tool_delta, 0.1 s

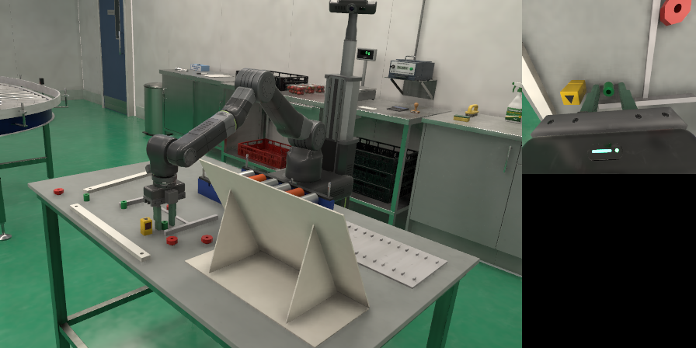R -248 551 1174, 0 100 1, 71 -1 70, 35. Base. Camera 569, 2 31 95, 100 -6 0

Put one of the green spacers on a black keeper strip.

R501500503500500500500 B500500500
